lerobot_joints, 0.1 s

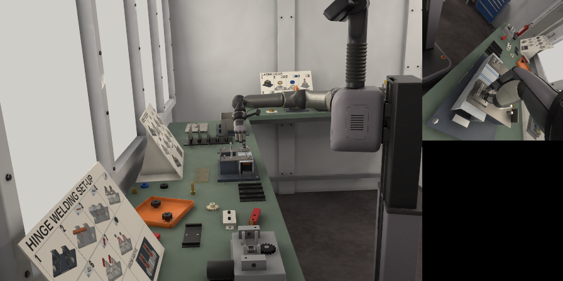R joints 81 57 99 81 -58 -84 -75, 489 -197 946, -6 -1 -100, -13 99 0, 0, tips 13 28 104, 14 45 106, 5 37 59, -8 34 53. Torso joints 772. Base. Camera 148 1422 1403, 28 -93 -25, -96 -28 -5
{"j1.pos": 81.2, "j2.pos": 57.0, "j3.pos": 98.5, "j4.pos": 80.7, "j5.pos": -58.3, "j6.pos": -83.6, "j7.pos": -75.1, "grip.pos": 0, "thumb_x.pos": 12.6, "thumb_y.pos": 27.8, "thumb_z.pos": 104.3, "index_x.pos": 13.8, "index_y.pos": 44.7, "index_z.pos": 105.6, "middle_x.pos": 5.3, "middle_y.pos": 36.7, "middle_z.pos": 59.1, "ring_x.pos": -8.3, "ring_y.pos": 33.8, "ring_z.pos": 53.0, "t1.pos": 772.4, "forward.pos": 0.0, "left.pos": 0.0, "turn_left.pos": 0.0}

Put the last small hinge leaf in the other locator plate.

{"j1.pos": 80.9, "j2.pos": 56.1, "j3.pos": 98.3, "j4.pos": 78.7, "j5.pos": -57.2, "j6.pos": -84.7, "j7.pos": -75.7, "grip.pos": 0, "thumb_x.pos": 12.5, "thumb_y.pos": 30.9, "thumb_z.pos": 103.4, "index_x.pos": 14.2, "index_y.pos": 42.3, "index_z.pos": 104.9, "middle_x.pos": 5.3, "middle_y.pos": 36.7, "middle_z.pos": 59.5, "ring_x.pos": -8.3, "ring_y.pos": 33.8, "ring_z.pos": 53.5, "t1.pos": 772.4, "forward.pos": 0.0, "left.pos": 0.1, "turn_left.pos": 0.0}
